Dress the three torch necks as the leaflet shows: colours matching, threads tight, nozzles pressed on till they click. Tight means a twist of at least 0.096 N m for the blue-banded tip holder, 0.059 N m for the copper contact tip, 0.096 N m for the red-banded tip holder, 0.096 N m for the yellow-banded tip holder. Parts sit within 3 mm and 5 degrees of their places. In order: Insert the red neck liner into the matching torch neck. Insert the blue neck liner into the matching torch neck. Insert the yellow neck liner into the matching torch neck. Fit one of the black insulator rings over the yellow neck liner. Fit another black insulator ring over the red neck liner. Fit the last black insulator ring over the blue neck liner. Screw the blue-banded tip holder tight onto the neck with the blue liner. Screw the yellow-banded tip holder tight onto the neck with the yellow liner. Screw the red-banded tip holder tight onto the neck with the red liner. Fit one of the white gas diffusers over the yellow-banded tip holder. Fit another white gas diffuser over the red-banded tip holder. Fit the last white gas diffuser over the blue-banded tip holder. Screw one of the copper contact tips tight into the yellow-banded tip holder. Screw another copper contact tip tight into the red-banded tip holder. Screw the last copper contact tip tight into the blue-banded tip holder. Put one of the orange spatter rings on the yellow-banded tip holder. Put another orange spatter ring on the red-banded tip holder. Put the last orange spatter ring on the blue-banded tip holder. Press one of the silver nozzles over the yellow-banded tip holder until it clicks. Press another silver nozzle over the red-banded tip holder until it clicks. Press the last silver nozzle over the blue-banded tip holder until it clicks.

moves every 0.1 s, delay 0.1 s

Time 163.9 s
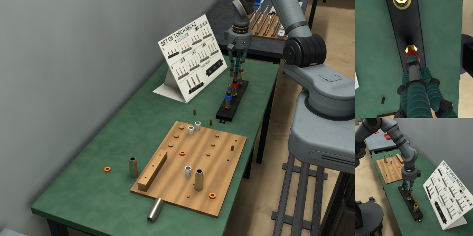C535 R569687602501600500591500542022e585572563

R500500500500443500500
R500500500500443500500
R500500500500443500500
R500500500499442500500
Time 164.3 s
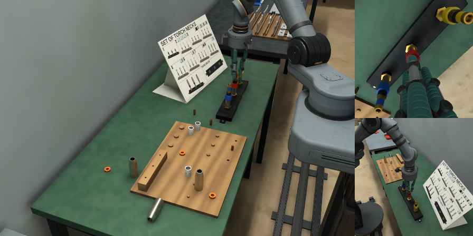C535 R569687602501600500526500597022e587572564

R500500500499442500500
R500500501500442500500
R500500500500443500500
R500500500500443500500
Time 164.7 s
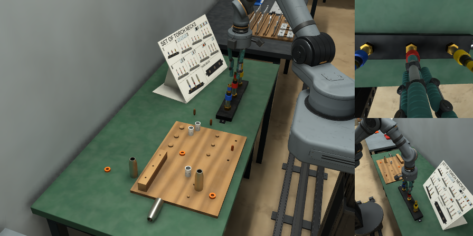C535 R569687602501600500442501581022e589573564

R500500500500442500500
R500500500500446500478
R500500500500467500500
hold
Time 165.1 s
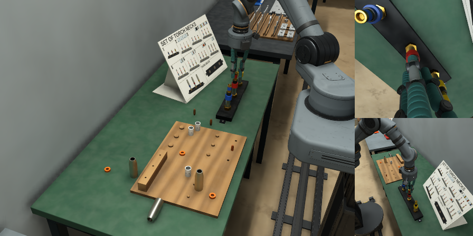C535 R569687602500600500401501514022e590573564

R500500500500499500500
R500500500
hold
hold
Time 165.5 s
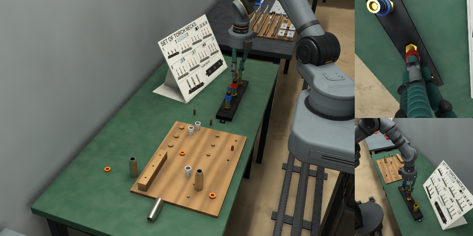C535 R569687602500600500401500511016e590573564

hold
hold
hold
hold
